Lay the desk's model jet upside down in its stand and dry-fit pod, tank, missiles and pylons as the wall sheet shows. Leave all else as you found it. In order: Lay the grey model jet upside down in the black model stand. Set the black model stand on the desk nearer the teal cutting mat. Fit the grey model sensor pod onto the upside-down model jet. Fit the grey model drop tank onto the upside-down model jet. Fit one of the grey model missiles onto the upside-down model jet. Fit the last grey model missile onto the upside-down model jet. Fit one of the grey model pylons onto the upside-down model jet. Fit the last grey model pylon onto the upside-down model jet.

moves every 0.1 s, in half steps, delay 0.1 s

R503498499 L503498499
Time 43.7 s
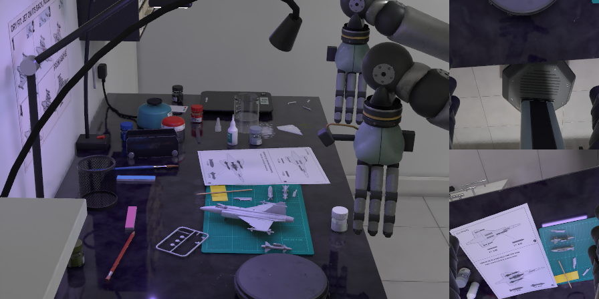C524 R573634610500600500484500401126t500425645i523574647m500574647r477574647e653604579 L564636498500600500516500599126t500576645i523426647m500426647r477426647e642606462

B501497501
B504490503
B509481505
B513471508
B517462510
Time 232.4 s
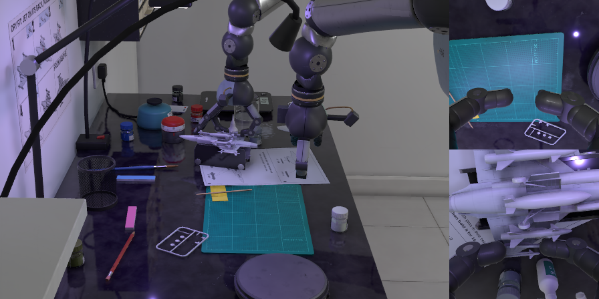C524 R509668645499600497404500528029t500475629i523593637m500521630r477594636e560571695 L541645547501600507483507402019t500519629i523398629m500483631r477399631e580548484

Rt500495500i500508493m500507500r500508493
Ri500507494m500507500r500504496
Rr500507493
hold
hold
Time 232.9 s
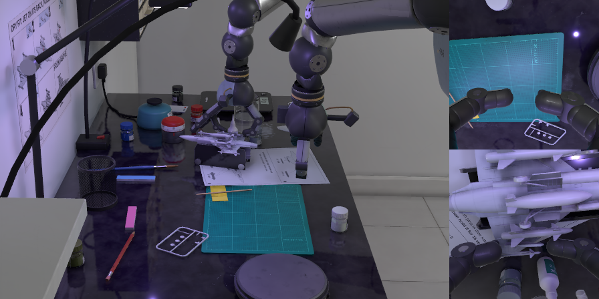C524 R510668645499600498404500528040t500471629i523602629m500528630r477598633e560571695 L541645547501600507483507402019t500519629i523398629m500483631r477399631e580548484

Rr500504496
Rr500504496
R502496501
R502488501r500504496
R502474501
R501450498e503468492
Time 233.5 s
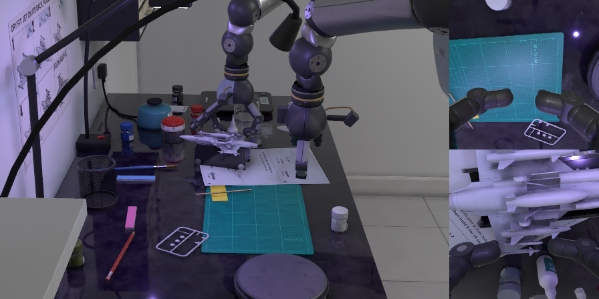C524 R510665645499600498404500528041t500470629i523603629m500529630r477598633e561570695 L541645547501600507483507402019t500519629i523398629m500483631r477399631e580548484

R498428495e503454486
R496420480r500504496e500444470
R493422466e497444459
R491424454e496440444
R491430454e496450444
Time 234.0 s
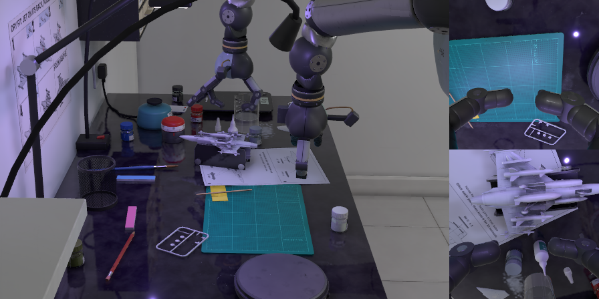C524 R507645638499600498404500528041t500470629i523603629m500529630r477598633e562554687 L541645547501600507483507402019t500519629i523398629m500483631r477399631e580548484

R495456471r500504496e496474463
Rm500499500
R501498503
Rr500506494
hold
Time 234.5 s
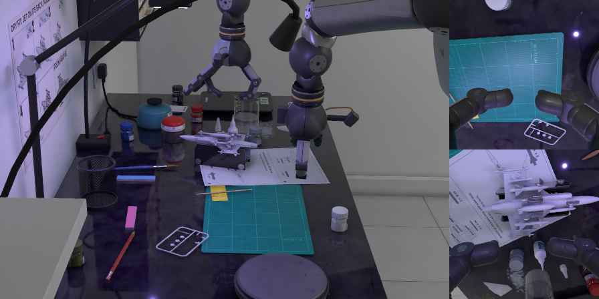C524 R506640634499600498404500528041t500470629i523603629m500528630r477598633e562551683 L541645547501600507483507402019t500519629i523398629m500483631r477399631e580548484

hold
Rr500504496
R504500501
hold
hold
hold
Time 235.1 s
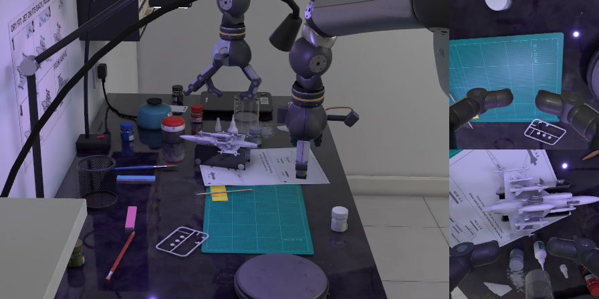C524 R507640634499600498404500528041t500470629i523603629m500528630r477599633e562551684 L541645547501600507483507402019t500519629i523398629m500483631r477399631e580548484

Rr500504496
hold
hold
hold
Rr500504496
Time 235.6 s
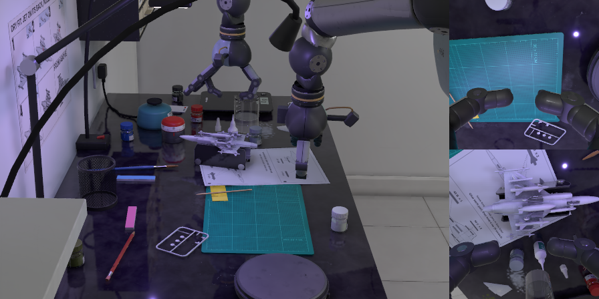C524 R507640634499600498404500528041t500470629i523603629m500528630r477598633e562551684 L541645547501600507483507402019t500519629i523398629m500483631r477399631e580548484

hold
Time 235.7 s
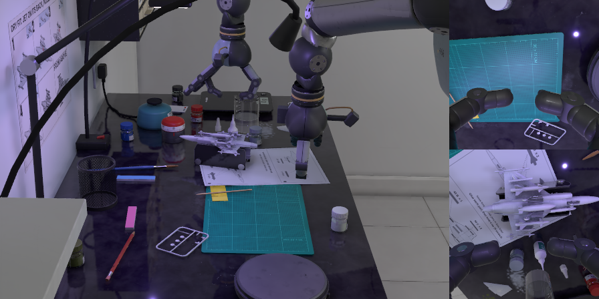C524 R507640634499600498404500528041t500470629i523603629m500528630r477598633e562551684 L541645547501600507483507402019t500519629i523398629m500483631r477399631e580548484

hold
hold
Rr500504496
hold
Rr500506494
hold
hold
Rr500504496
hold
hold
hold
hold
Rr500504496
hold
hold
hold
Rr500504496
hold
hold
hold
Rr500504496
hold
Rr500506494
hold
hold
Rr500504496
hold
hold
hold
hold
Rr500504496
hold
hold
hold
Rr500504496
hold
hold
hold
Rr500504496
hold
hold
hold
Rr500504496
hold
hold
hold
Rr500504496
hold
hold
hold
Rr500504497
hold
hold
Rr500504496
hold
Rr500504497
Rr500502498
Rr500503497
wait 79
done
